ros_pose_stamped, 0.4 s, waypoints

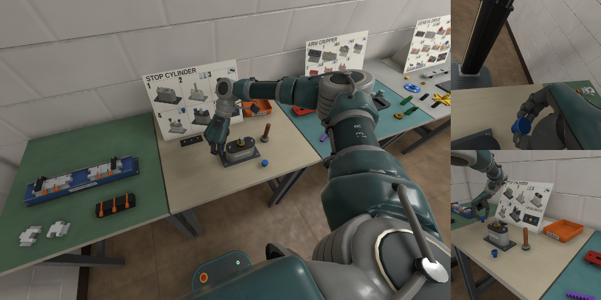R 491 -143 126, 0 2 -100, -71 71 1, 19, tips 16 28 124, 24 62 125, 6 62 125, -10 43 56, -22 41 51. Base. Head -20 55. Camera 123 -29 671, 54 -19 -82, -34 -94 0
pose: {position: {x: 0.4912, y: -0.1425, z: 0.1260}, orientation: {x: -0.383, y: 0.924, z: 0.008, w: 0.001}}
gripper: {position: 0.0186}
thumb: {thumb_x: 0.0159, thumb_y: 0.0285, thumb_z: 0.1242}
index: {index_x: 0.0242, index_y: 0.0619, index_z: 0.1253}
middle: {middle_x: 0.0062, middle_y: 0.0624, middle_z: 0.1250}
ring: {ring_x: -0.0104, ring_y: 0.0429, ring_z: 0.0558}
little: {little_x: -0.0219, little_y: 0.0414, little_z: 0.0508}
base: {forward: 0.0000, left: 0.0000, turn_left: 0.000}
head: {pan: -0.350, tilt: 0.958}

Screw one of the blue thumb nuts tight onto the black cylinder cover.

pose: {position: {x: 0.5087, y: -0.1827, z: 0.1384}, orientation: {x: -0.701, y: 0.713, z: 0.002, w: -0.002}}
gripper: {position: 0.0037}
thumb: {thumb_x: 0.0169, thumb_y: 0.0450, thumb_z: 0.1192}
index: {index_x: 0.0228, index_y: 0.0547, index_z: 0.1230}
middle: {middle_x: 0.0057, middle_y: 0.0545, middle_z: 0.1219}
ring: {ring_x: -0.0102, ring_y: 0.0424, ring_z: 0.0558}
little: {little_x: -0.0215, little_y: 0.0414, little_z: 0.0507}
base: {forward: -0.0001, left: -0.0001, turn_left: 0.000}
